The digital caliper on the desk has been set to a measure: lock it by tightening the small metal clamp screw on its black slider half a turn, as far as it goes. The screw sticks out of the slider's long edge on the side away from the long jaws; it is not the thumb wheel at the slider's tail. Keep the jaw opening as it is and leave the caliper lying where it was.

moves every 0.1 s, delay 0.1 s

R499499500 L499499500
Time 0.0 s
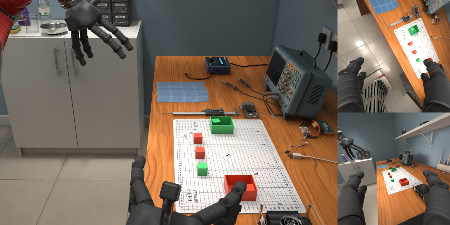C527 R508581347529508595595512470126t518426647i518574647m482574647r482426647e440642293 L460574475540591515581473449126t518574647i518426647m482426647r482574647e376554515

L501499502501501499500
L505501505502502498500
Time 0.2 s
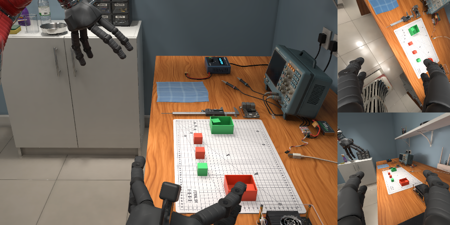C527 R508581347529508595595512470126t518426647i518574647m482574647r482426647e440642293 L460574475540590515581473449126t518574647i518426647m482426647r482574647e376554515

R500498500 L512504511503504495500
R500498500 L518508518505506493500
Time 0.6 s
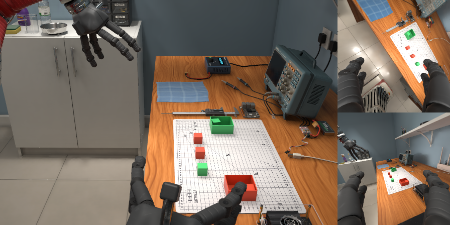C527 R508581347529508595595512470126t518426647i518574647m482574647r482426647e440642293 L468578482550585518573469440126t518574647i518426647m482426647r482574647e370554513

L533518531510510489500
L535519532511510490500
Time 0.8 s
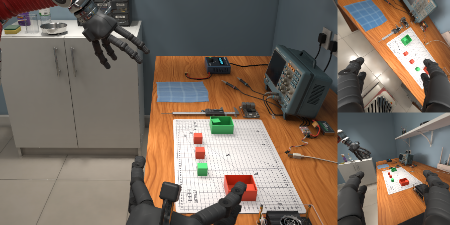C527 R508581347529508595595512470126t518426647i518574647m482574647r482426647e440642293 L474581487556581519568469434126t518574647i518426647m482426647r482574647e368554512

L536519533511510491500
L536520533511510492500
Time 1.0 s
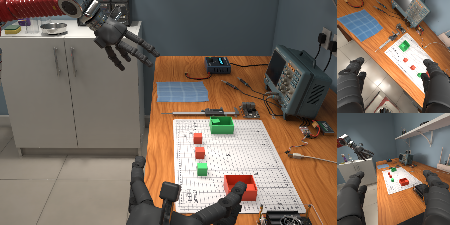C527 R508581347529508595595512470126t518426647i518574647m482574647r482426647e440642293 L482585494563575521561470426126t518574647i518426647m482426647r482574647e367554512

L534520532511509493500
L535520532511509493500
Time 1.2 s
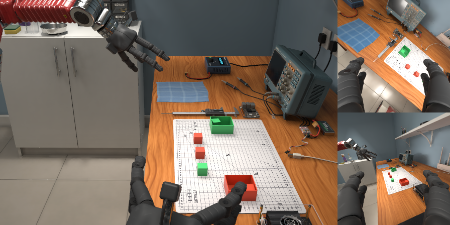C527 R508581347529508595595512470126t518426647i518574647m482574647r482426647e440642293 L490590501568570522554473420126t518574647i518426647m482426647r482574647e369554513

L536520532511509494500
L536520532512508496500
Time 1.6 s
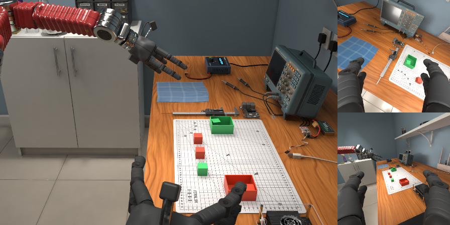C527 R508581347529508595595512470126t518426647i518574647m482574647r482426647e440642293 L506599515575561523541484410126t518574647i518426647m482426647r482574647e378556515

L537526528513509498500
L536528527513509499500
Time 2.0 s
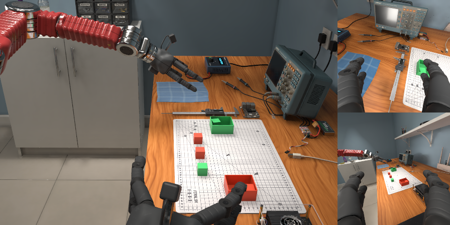C527 R508581347529508595595512470126t518426647i518574647m482574647r482426647e440642293 L521611526580556523528500404126t518574647i518426647m482426647r482574647e392561518

L523526515511508500500
L516521509507505501500
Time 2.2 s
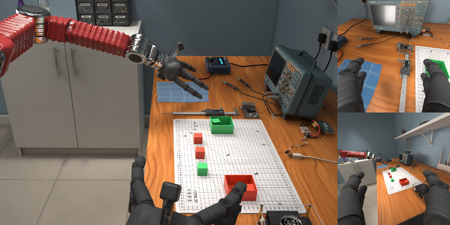C527 R508581347529508595595512470126t518426647i518574647m482574647r482426647e440642293 L527618530581554523521509403126t518574647i518426647m482426647r482574647e398564518

L511514504
L506509502501500500500
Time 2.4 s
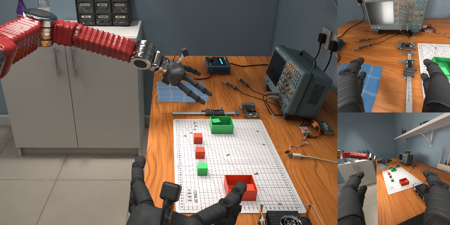C527 R508581347529508595595512470126t518426647i518574647m482574647r482426647e440642293 L530622532581554522518513403126t518574647i518426647m482426647r482574647e403567518

L503504501
hold
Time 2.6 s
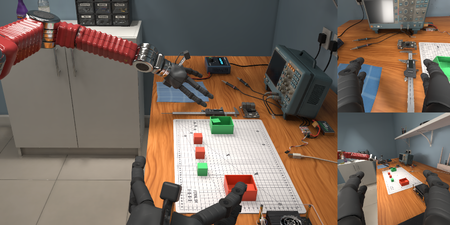C527 R508581347529508595595512470126t518426647i518574647m482574647r482426647e440642293 L532625532581553523518514403126t518574647i518426647m482426647r482574647e405568517

hold
L499498500
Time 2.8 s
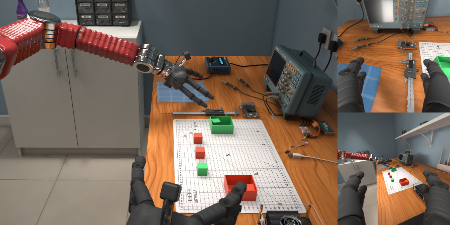C527 R508581347529508595595512470126t518426647i518574647m482574647r482426647e440642293 L532625532581553523518514403126t518574647i518426647m482426647r482574647e405569517

hold
hold
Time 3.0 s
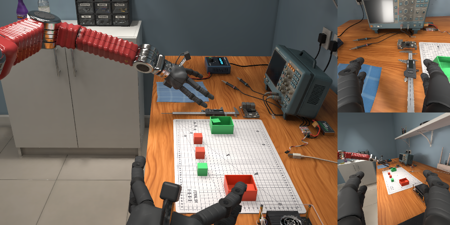C527 R508581347529508595595512470126t518426647i518574647m482574647r482426647e440642293 L532625532581553523518514403126t518574647i518426647m482426647r482574647e405569517

L499496500
L498496500
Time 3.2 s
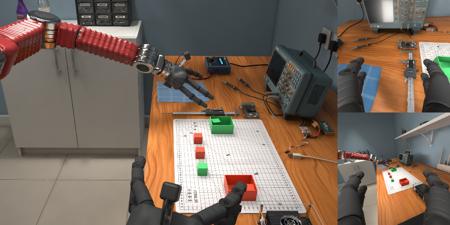C527 R508581347529508595595512470126t518426647i518574647m482574647r482426647e440642293 L532625532581553523518514403126t518574647i518426647m482426647r482574647e405569517

hold
hold
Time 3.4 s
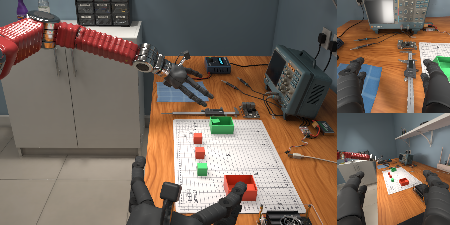C527 R508581347529508595595512470126t518426647i518574647m482574647r482426647e440642293 L531624532581553523518514403126t518574647i518426647m482426647r482574647e405568517

hold
L503499500501501498500
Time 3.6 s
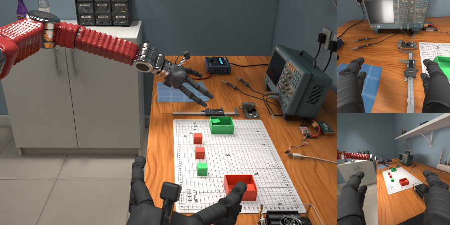C527 R508581347529508595595512470126t518426647i518574647m482574647r482426647e440642293 L531624532581553523518514403126t518574647i518426647m482426647r482574647e405568517

L507501501501501497500
L512504502501500495500
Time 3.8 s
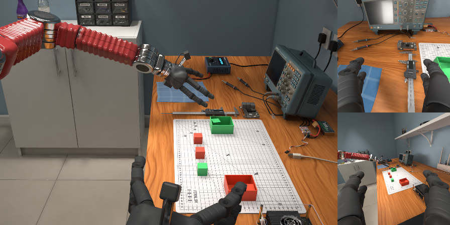C527 R508581347529508595595512470126t518426647i518574647m482574647r482426647e440642293 L532624532583552523518514403126t518574647i518426647m482426647r482574647e405568517

L515506502502501493500
L512507501502501493500
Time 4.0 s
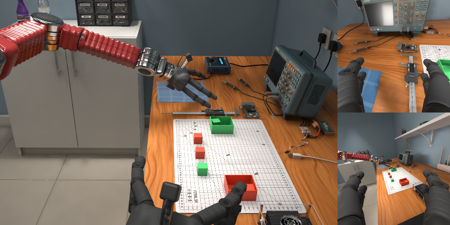C527 R508581347529508595595512470126t518426647i518574647m482574647r482426647e440642293 L536626533585548523518514403126t518574647i518426647m482426647r482574647e407570517

L507506501501501495500
L505507500501501496500
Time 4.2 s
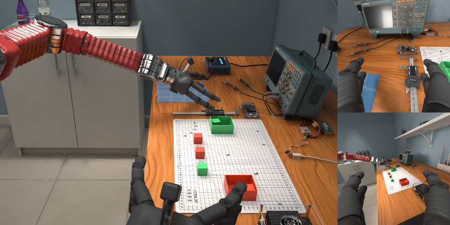C527 R508581347529508595595512470126t518426647i518574647m482574647r482426647e440642293 L538628533587544523518515403126t518574647i518426647m482426647r482574647e410572517

L503506500
L501505500500500499500
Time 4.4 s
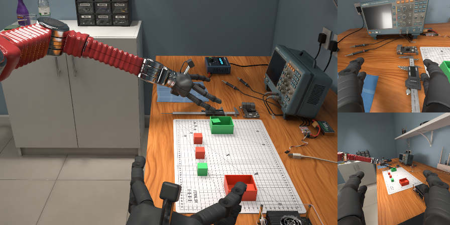C527 R508581347529508595595512470126t518426647i518574647m482574647r482426647e440642293 L539630533588542522517515403126t518574647i518426647m482426647r482574647e411573516

L500503500e499510499
L500506500e500511499
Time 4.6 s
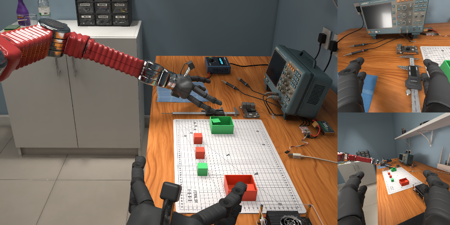C527 R508581347529508595595512470126t518426647i518574647m482574647r482426647e440642293 L540631533588541522518515403126t518574647i518426647m482426647r482574647e411574516

L499508502e500511499
L500505502e501508499
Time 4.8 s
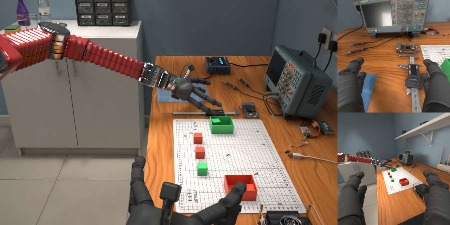C527 R508581347529508595595512470126t518426647i518574647m482574647r482426647e440642293 L540632533589541522518515403126t518574647i518426647m482426647r482575646e411577516

L500505501e502506499
L501505502r500498501e503506499
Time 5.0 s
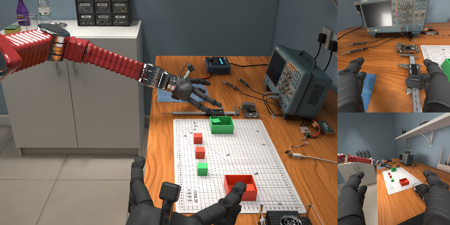C527 R508581347529508595595512470126t518426647i518574647m482574647r482426647e440642293 L540633533589541522518514402126t518574647i518426647m482426647r482576646e411578516

L502505502e501508498
L502505502r500495502e501508498
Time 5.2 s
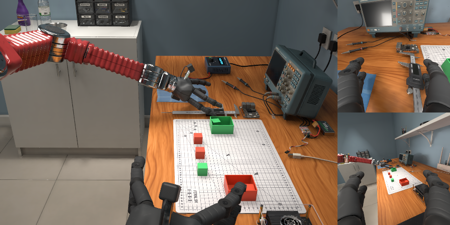C527 R508581347529508595595512470126t518426647i518574647m482574647r482426647e440642293 L540633533589541521518513402126t518574647i518426647m482426647r482578645e411579516

L503505502r500494503e503507498
L504505501r500492503
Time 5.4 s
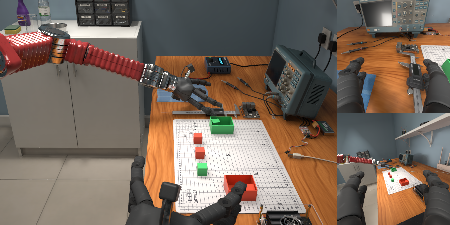C527 R508581347529508595595512470126t518426647i518574647m482574647r482426647e440642293 L540633533589541521518513402126t518574647i518426647m482426647r482578645e411580515

L504505501
L503504502r500491503
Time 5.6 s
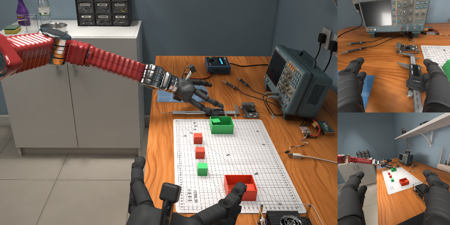C527 R508581347529508595595512470126t518426647i518574647m482574647r482426647e440642293 L541634533589541521518512402126t518574647i518426647m482426647r482577645e412581515

L502504503
L502504502r500492503
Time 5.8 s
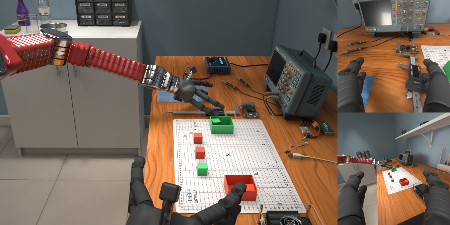C527 R508581347529508595595512470126t518426647i518574647m482574647r482426647e440642293 L542634533589541521518512402126t518574647i518426647m482426647r482576646e413581515

L502504501r500492503
L503504502e503509498
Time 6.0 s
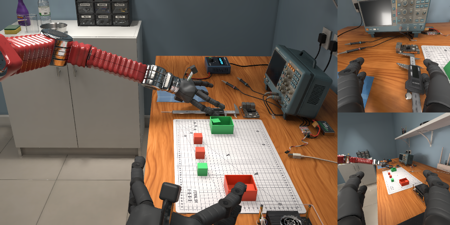C527 R508581347529508595595512470126t518426647i518574647m482574647r482426647e440642293 L543635533589541521518512402126t518574647i518426647m482426647r482575646e413582515

L503504502r500493503e503510498
L503504503e503508498
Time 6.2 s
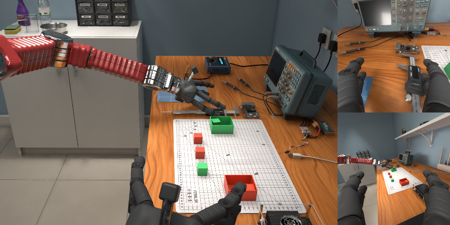C527 R508581347529508595595512470126t518426647i518574647m482574647r482426647e440642293 L543635533589541521518512402126t518574647i518426647m482426647r482574646e414583515

L502503503r500494503
hold
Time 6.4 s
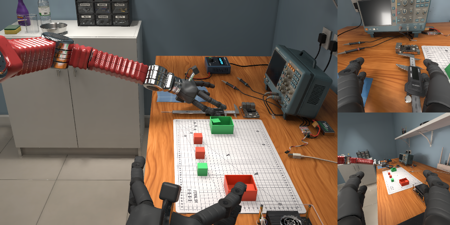C527 R508581347529508595595512470126t518426647i518574647m482574647r482426647e440642293 L544635533589541521518512402126t518574647i518426647m482426647r482574646e414584514

hold
hold
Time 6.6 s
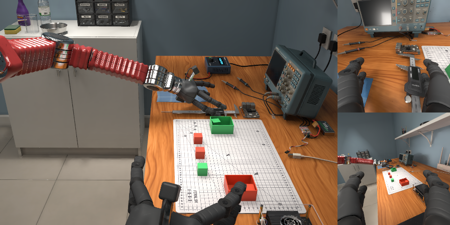C527 R508581347529508595595512470126t518426647i518574647m482574647r482426647e440642293 L544635533589541521518513402126t518574647i518426647m482426647r482574647e414584514

hold
L501500500
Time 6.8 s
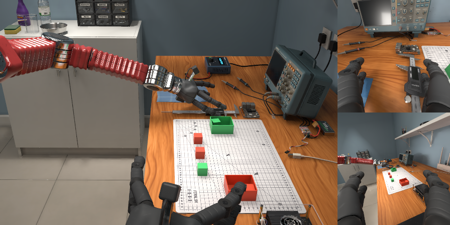C527 R508581347529508595595512470126t518426647i518574647m482574647r482426647e440642293 L544635533589541521518512402126t518574647i518426647m482426647r482574647e414584514

L501497498
L500491498502500501500
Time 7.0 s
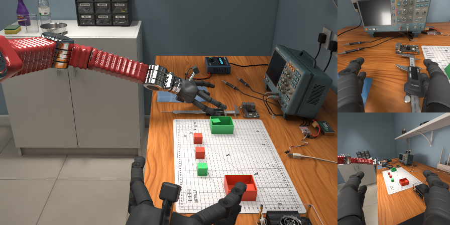C527 R508581347529508595595512470126t518426647i518574647m482574647r482426647e440642293 L544635533589541521518513402126t518574647i518426647m482426647r482572648e414584514

L496485500501499503500r500497501
L488474502500499505500r500499500
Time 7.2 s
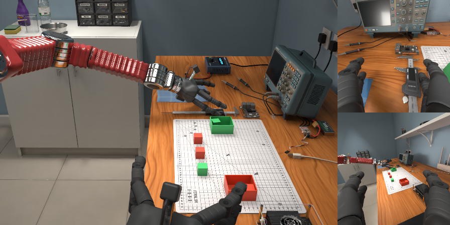C527 R508581347529508595595512470126t518426647i518574647m482574647r482426647e440642293 L544633532588542522518514403126t518574647i518426647m482426647r482569649e414583515

L478465503499499506500r500503499
L471463504499499505500r500505498
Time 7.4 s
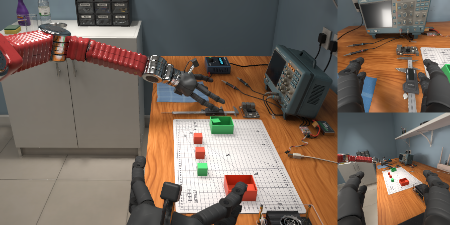C527 R508581347529508595595512470126t518426647i518574647m482574647r482426647e440642293 L539625533585547523518514403126t518574647i518426647m482426647r482569649e409574517

L470466505499500505500r500505498
L472470505499500504500
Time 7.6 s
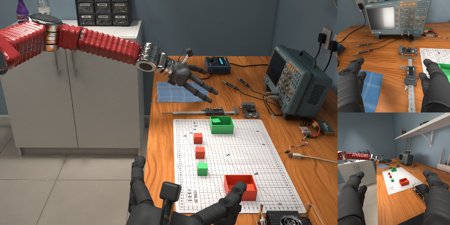C527 R508581347529508595595512470126t518426647i518574647m482574647r482426647e440642293 L534620534584549523518514403126t518574647i518426647m482426647r482572648e407571517

L475474505499500503500
L482482504
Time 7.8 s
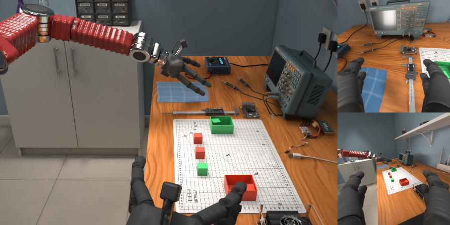C527 R508581347529508595595512470126t518426647i518574647m482574647r482426647e440642293 L528614535582552523518514403126t518574647i518426647m482426647r482573647e401564518

L489489502500500501500
L495495500
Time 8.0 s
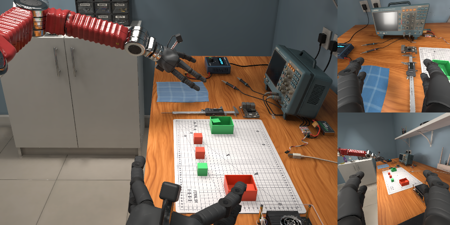C527 R508581347529508595595512470126t518426647i518574647m482574647r482426647e440642293 L525611536582553523518514403126t518574647i518426647m482426647r482574647e398559518

L498497500
hold
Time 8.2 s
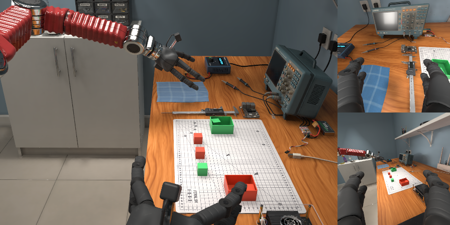C527 R508581347529508595595512470126t518426647i518574647m482574647r482426647e440642293 L524610536582553523518514403126t518574647i518426647m482426647r482574647e397558517

hold
hold
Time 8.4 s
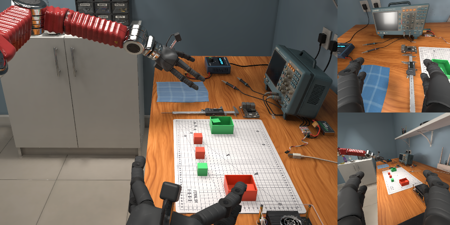C527 R508581347529508595595512470126t518426647i518574647m482574647r482426647e440642293 L524610536582553523518514403126t518574647i518426647m482426647r482574647e397558517

hold
hold
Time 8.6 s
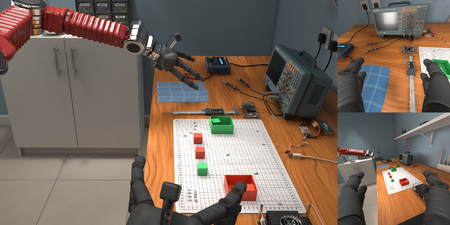C527 R508581347529508595595512470126t518426647i518574647m482574647r482426647e440642293 L524610536582553523518514403126t518574647i518426647m482426647r482574647e397558517

hold
hold
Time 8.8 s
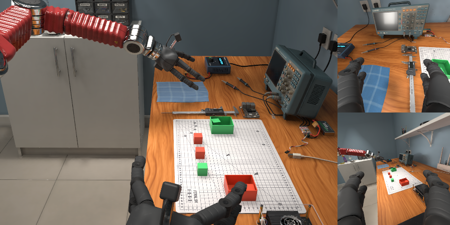C527 R508581347529508595595512470126t518426647i518574647m482574647r482426647e440642293 L524610536582553523518514403126t518574647i518426647m482426647r482574647e397558517

hold
hold
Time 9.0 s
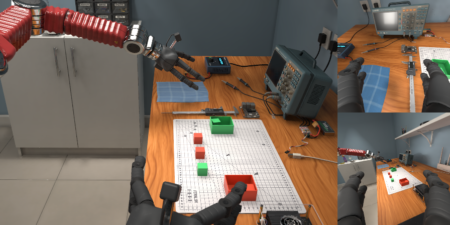C527 R508581347529508595595512470126t518426647i518574647m482574647r482426647e440642293 L524610536582553523518514403126t518574647i518426647m482426647r482574647e397558517

hold
hold
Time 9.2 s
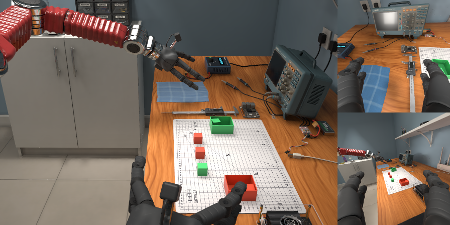C527 R508581347529508595595512470126t518426647i518574647m482574647r482426647e440642293 L524610536582553523518514403126t518574647i518426647m482426647r482574647e397558517

hold
hold
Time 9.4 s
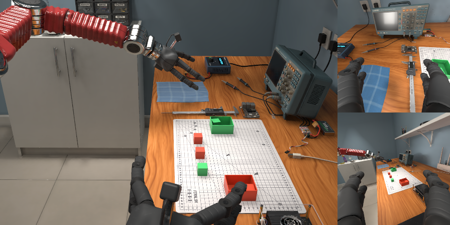C527 R508581347529508595595512470126t518426647i518574647m482574647r482426647e440642293 L524610536582553523518514403126t518574647i518426647m482426647r482574647e397558517

hold
hold
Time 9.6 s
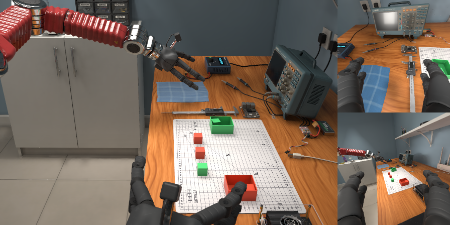C527 R508581347529508595595512470126t518426647i518574647m482574647r482426647e440642293 L524610536582553523518514403126t518574647i518426647m482426647r482574647e397558517

done
